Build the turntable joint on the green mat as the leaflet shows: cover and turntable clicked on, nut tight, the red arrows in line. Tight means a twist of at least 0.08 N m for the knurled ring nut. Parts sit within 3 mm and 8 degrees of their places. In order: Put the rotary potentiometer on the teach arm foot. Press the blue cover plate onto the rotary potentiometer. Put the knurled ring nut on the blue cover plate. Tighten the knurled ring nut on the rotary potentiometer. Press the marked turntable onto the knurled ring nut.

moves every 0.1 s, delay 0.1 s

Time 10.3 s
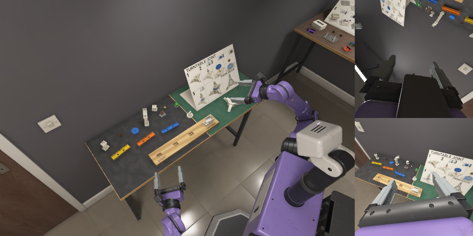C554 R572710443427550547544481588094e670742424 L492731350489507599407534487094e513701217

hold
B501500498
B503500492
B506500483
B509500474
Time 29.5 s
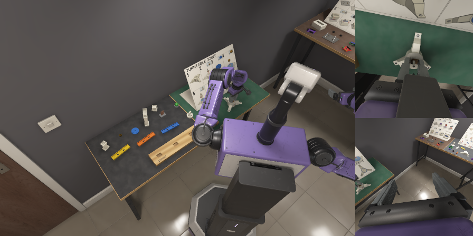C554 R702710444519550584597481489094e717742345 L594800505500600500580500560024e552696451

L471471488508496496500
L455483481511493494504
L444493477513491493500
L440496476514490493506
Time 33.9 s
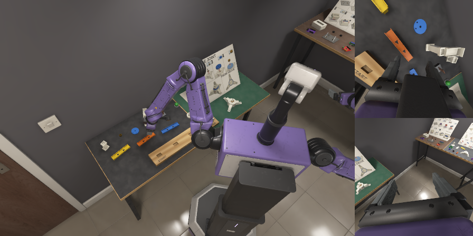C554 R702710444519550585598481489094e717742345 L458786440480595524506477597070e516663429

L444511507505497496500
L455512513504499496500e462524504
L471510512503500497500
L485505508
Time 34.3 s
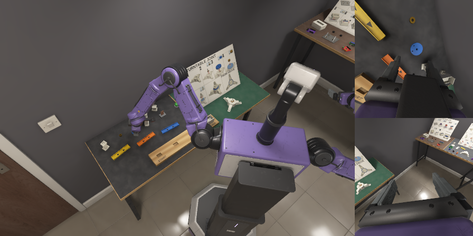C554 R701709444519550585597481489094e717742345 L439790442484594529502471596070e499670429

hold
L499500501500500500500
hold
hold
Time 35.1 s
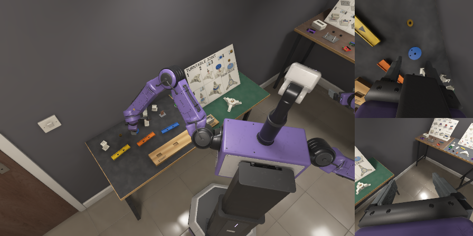C554 R702709444519550584598481489094e717742345 L436795445491597523501477597063e495676433

L498526510485500488500
L498525509485500488500
L498523506488500491500
L498520504492500494500
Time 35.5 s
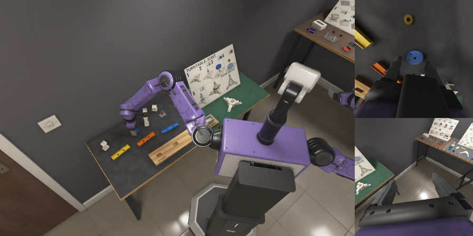C554 R702710444519550584598481489094e717742345 L436804449506600505499495600063e493689441

L499513502496500497500
L500506501
hold
hold
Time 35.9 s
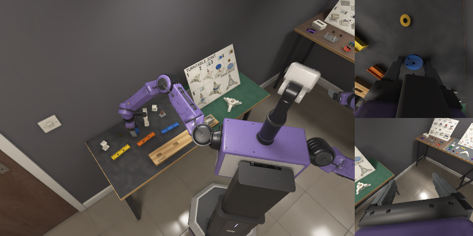C554 R701709444519550584597481489094e717742345 L435808449510599500499500600063e491696443

hold
L500500500500500500460
L500500500500500500460
L500500500500500500460
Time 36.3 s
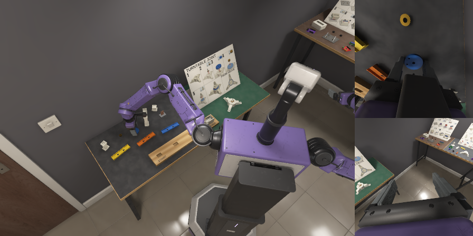C554 R702710444519550584597481489094e717742345 L435808449510599500499500600047e491696443

L500500500500500500490
L500500500500500500490
L500500500500500500490
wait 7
Le497498497
Le489491488
Le481486479
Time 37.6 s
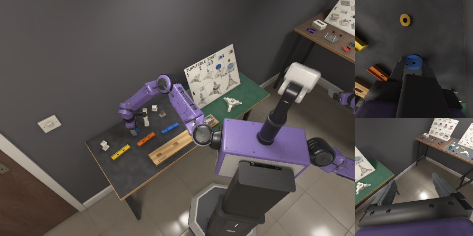C554 R702710444519550584597481489094e717742345 L435808449510599500499500600047e491696443

Le477484474
Le477486472
Le477489472
Le479491472
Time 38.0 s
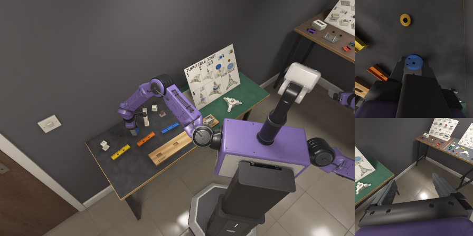C554 R702709444519550584597481489094e717742345 L435808449510599500499500600047e484691435

L501500500e479494472
L501493499500499501500e486490475
L500476495501494503500e501476480
L501457492503489506500
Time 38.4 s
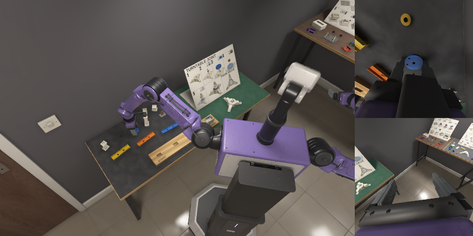C554 R701710444519550584597481489094e717742345 L435807449510600500498500600047e477688425

L505444490505484509500
L513441492506483511500
L526444496507483513500
L538454503509485513500
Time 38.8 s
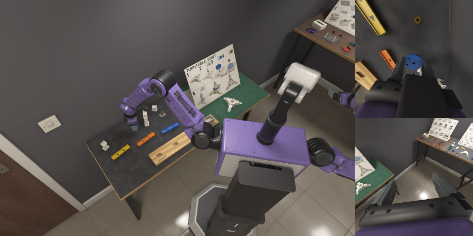C554 R702710444519550584597481489094e717742345 L438789447497600507480492598047e486672420

L550467509511488513500
L558480514511493511500
L563490517509498507500
L565496520507502502500
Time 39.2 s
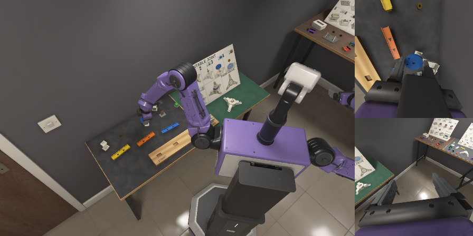C554 R702710444519550584597481489094e717742345 L456777450480596518470476592047e506657415

L565500522504506499500
L565503524502509497500
L565506525501511496500
L566508527500513496500
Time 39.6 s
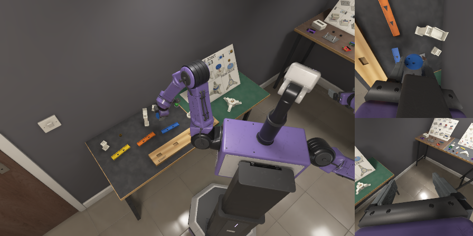C554 R701709444519550584597480489094e717742345 L478777458481595524477472593047e518653413

L565509528501515496500
L565510529501516496500
L565511529502517497500
L565511529501518497500
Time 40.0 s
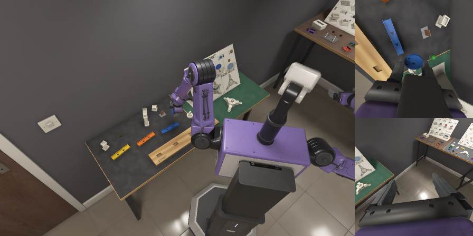C554 R702710444519550584597481489094e717742345 L501780468489596527492472596047e525654416

L565511529501518498500
L565511529501518498500
L565511529502519498500
L566510529502519498500
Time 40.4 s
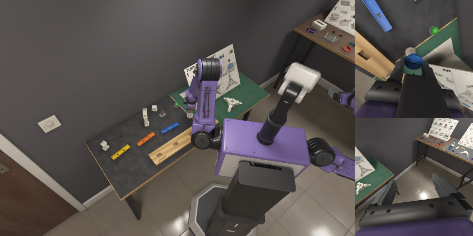C554 R702710444519550584597481489094e717742345 L523785478496595530512471595047e532657423

L566510529502519498500
L566509529502518498500
L566508528502518499500
L566507527500518499500
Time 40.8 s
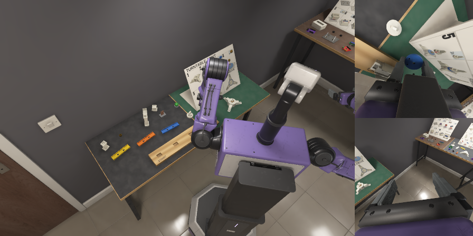C554 R702710444519550584597481489094e717742345 L546788487504595532532469589047e541662429

L565506526497518499500
L565504524492518500500e534523511
L563503522488517501500e528526514
L561501520484516502500e517529519
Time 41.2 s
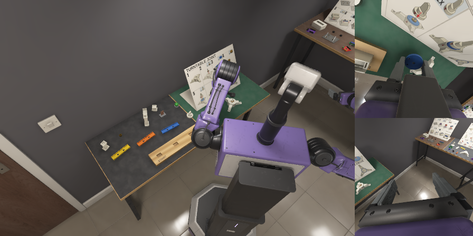C554 R702709444519550584597481489094e717742345 L568790496510596525551474582047e554669433

L557500518483515502500e506534526
L552500517483515503500e499538530
L543504515484513503500e499544530
L532508512487510503500e502543525
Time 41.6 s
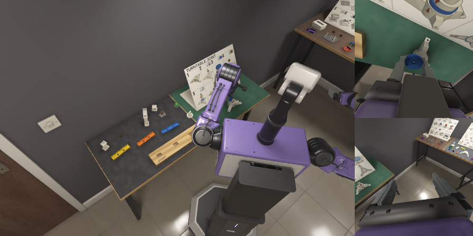C554 R702710444519550584597481489094e717742345 L590791503509600500567494574047e558684443

L518511507e501531516
L508509503e499517509
hold
hold
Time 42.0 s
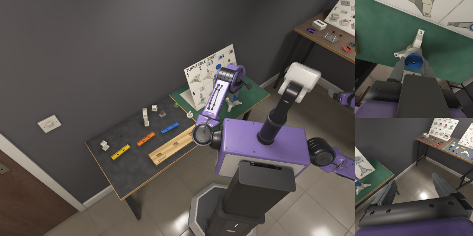C554 R702710444519550584598481489094e717742345 L595794505507599493571500571047e558693448

L499500500
hold
hold
hold
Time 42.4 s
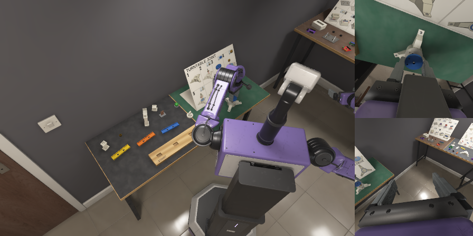C554 R702710444519550584597481489094e717742345 L595794505508599493571500571047e558693448

L499501500
L499502500
L499505500
L500506500
L500507500
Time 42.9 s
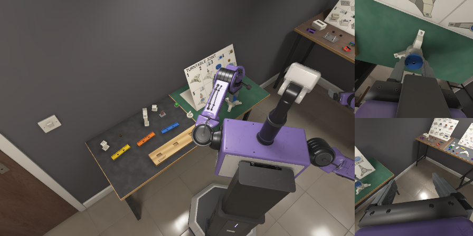C554 R702710444519550584597481489094e717742345 L595795505508599493571500571047e558693448

L500506500
L500507499
L500507499
L500507500
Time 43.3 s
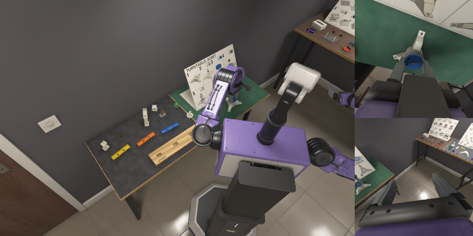C554 R702710444519550584597481489094e717742345 L595798505508599493571500571047e558695449

L500506500
L500506500
L500506500
hold
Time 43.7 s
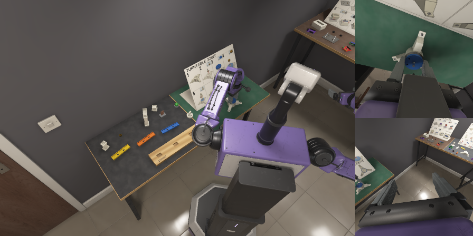C554 R702710444519550584597481489094e717742345 L595800505507599493571500571047e558696449

hold
hold
L500503500
L500505500
L500508500
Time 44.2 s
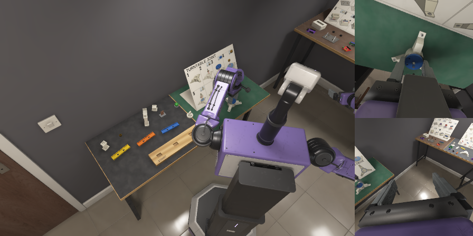C554 R702709444519550584597481489094e717742345 L595801505507599493571500571047e558697449

L500510500
L499511500
L499512500
L500512500
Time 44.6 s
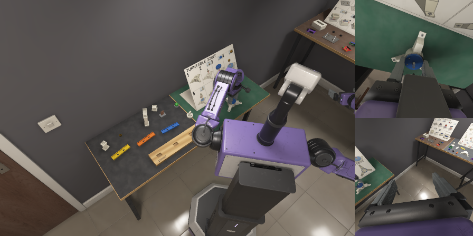C554 R702709444519550585597481489094e717742345 L595801505508599493571499571047e558697449

hold
hold
L500507500
L500503500
L500500500
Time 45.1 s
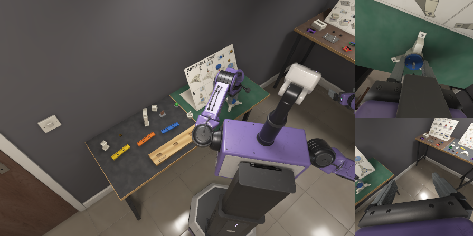C554 R702709444519550585597481489094e717742345 L595801505507600493571500571047e559698449

L500498500
hold
hold
hold
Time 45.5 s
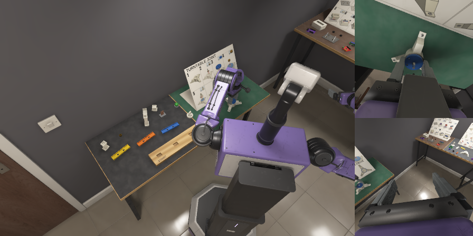C554 R702710444519550584597481489094e717742345 L595801505507599493571500571047e559697449

L500498500499500500514
hold
hold
hold
L499500500
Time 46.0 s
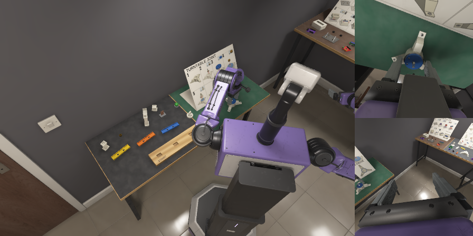C554 R702710444519550584597481489094e717742345 L595801505508599492571500571061e558697449

hold
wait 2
L495484498503500499500
L487470497505500499497
L469470492510499498500
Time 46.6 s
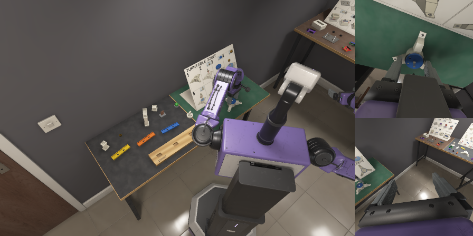C554 R702710445519550584598481489094e717742345 L594798505508599494571499571061e558696449

L453482486514499498500
L441494481516498498500
L437500480517499499496
L436501479518498500500
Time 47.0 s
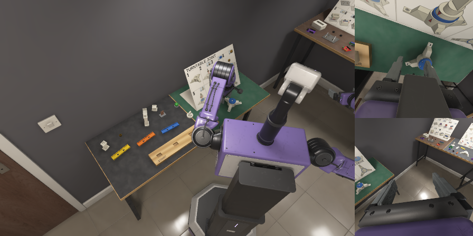C554 R702710444519550584598481489094e717742345 L578792500510599511569485570053e551678442

L437501478517498502500
L437499475513498503500
L438498473508498504496
L438497472503498505500
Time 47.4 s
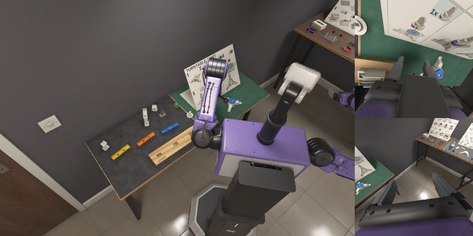C554 R702710444519550584598481489094e717742345 L556792492508595530569473567049e542668435

L438497471500498506500
L438497470498498506500
L438497469498498506496
L438497468498498506500
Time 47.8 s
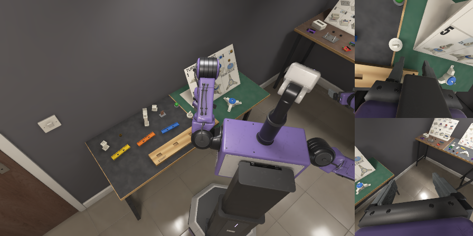C554 R702710444519550584598481489094e717742345 L534791482502595531569476569045e532662431

L438497468497498506500
L438497468496498506500
L438497468495498506496
L438498468494498505500
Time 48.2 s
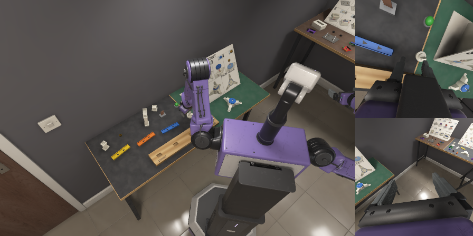C554 R702710444519550584598481489094e717742345 L512789470495596528569483570041e522659425

L438498468493497505500
L437499468495497506500
L435499470497498507500
L435499471499498508500
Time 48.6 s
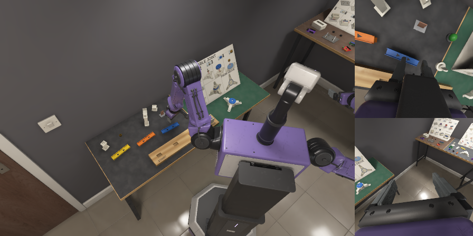C554 R702710444519550584598481489094e717742345 L491789459489597522568491573042e511658419

L434499472500498509500
L433499473499498508500
L433500475498497507500
L432501476496497507500
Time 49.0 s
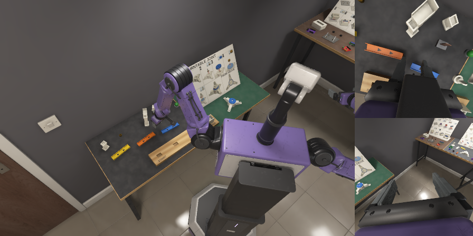C554 R702710444519550584598481489094e717742345 L469789449481596521567497574042e502658413

L431501478496497507500
L430500481496497507500
L430500484497497507500
L430500488498498506500
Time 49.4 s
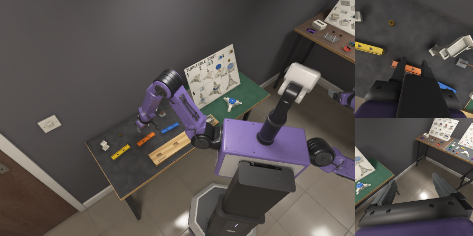C554 R702710444519550584598481489094e717742345 L446789441474595517565504576042e492662409

L431501492499498505500e472519495
L438503498e475521499
L450504502499498502500e479520503
L468503503e487514502
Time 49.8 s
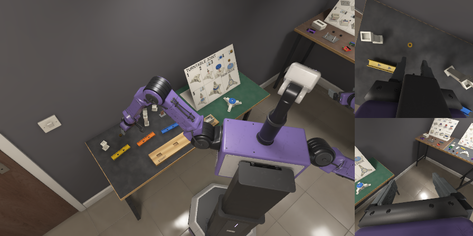C554 R701709444519550585598481489094e717742345 L423791438469594515563508577042e482669406

hold
hold
hold
hold
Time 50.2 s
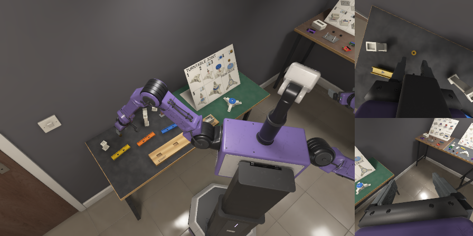C554 R702710444519550584597481489094e717742345 L418791439469594514562509578042e478672406

hold
hold
L496509502498500495495
L493518503495500490491e483522504
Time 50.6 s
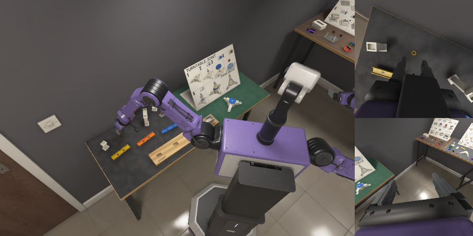C554 R701710444519550584597481489094e717742345 L418791439469594514562509578040e479672406

L491526504493500485500e478532508
L490528505492500484500e479536512
L490528506493500484500e479540512
L491526504493500485500e481542512
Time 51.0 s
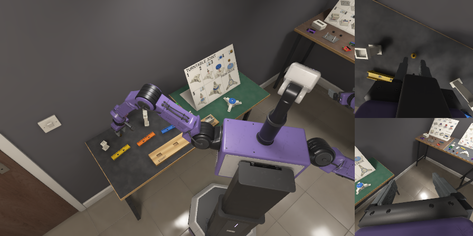C554 R701709444519550584597481489094e717742345 L414800441485599506563505577033e472682409

L493523502495500488500e486537511
L496519501497500492500e492528510
L498513500
hold
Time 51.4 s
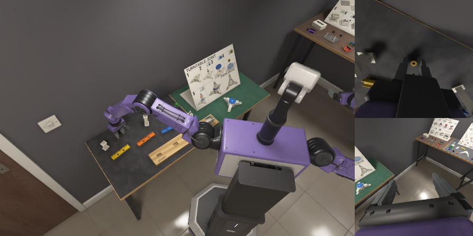C554 R701710444519550584597481489094e717742345 L412808442499600500564500577033e467695413

L500501500500500500500
hold
hold
L500500500500500500496
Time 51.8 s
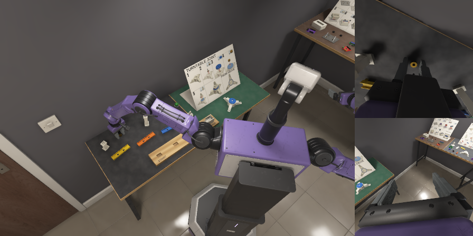C554 R702710444519550584597481489094e717742345 L412809442500600500564500577033e466696413

hold
L501500500
hold
L501500500500500500472
